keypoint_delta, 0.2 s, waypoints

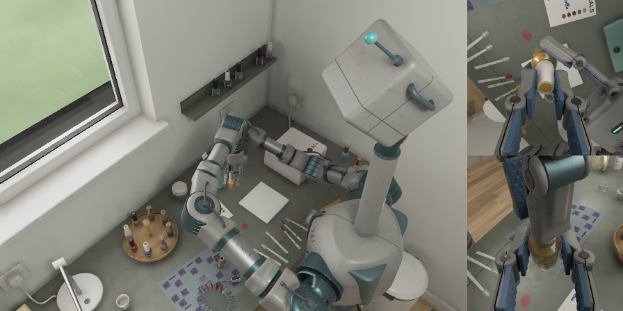R -10 1163 907, -18 26 -95, -98 0 18, 29. L -6 1115 911, -2 100 -2, -35 1 94, 17. Base. Camera 1402, 0 75 66, 100 0 0

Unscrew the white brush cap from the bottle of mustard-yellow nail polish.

R500500500470499506528498495 L500499499501501481503501521 B500500500
